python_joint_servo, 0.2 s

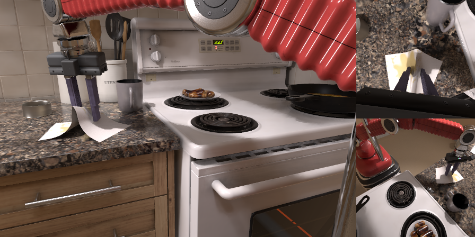R joints -123 58 35 -9 83 62, -369 682 949, 8 15 -98, 88 -47 0, 35. Camera -379 -28 1138, 34 90 -29, 94 -35 0
arm.servo_j([-2.142, 1.007, 0.612, -0.154, 1.440, 1.079])
arm.gripper.move(0.035)

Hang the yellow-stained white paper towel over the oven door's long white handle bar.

pass
